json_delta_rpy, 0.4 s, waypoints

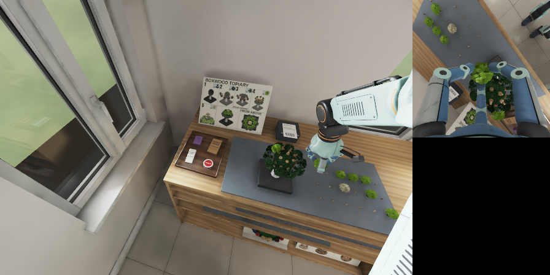R 489 -94 1043, 4 -30 -95, -29 91 -30, 31, tips 0 -22 146, 21 12 146, -21 12 147. Base. Head 15 48. Camera 44 230 1570, 65 17 -74, 26 -97 0

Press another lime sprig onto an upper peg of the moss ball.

{"arm": {"position": {"x": 0.4, "y": 81.0, "z": 29.5}, "rotation": {"roll": -12.8, "pitch": -4.5, "yaw": 9.8}, "grip": 0.11, "thumb": {"thumb_x": 0.0, "thumb_y": 4.5, "thumb_z": -1.5}, "index": {"index_x": -5.0, "index_y": -3.0, "index_z": -2.0}, "middle": {"middle_x": 8.0, "middle_y": -4.0, "middle_z": -3.0}}, "base": {"forward": 0.0, "left": -0.2, "turn_left": 0.0}}
